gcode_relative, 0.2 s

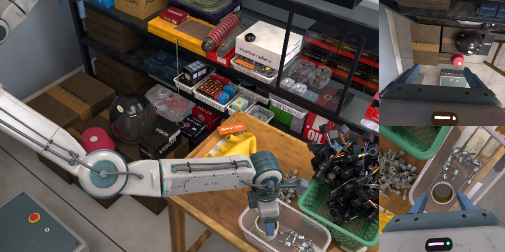R 478 -840 63, 11 -13 -99, -76 -65 0, 72. L 725 239 206, 0 0 -100, 0 -100 0, 110. Camera -96 -1052 977, 55 46 -70, 64 -77 -1

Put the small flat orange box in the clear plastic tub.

T1 G91 G1 X14.6 Y17.5 Z22.3 A-0.4 B-0.2 C0.7 S60.2
T2 G91 G1 X-0.4 Y0.3 Z0.2
